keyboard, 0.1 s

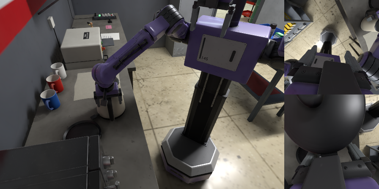R -158 580 606, -5 97 24, 98 0 20, 94. L 227 218 591, 0 100 0, -84 0 55, 94. Camera 1613, 0 66 75, 100 0 0

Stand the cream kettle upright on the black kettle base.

-
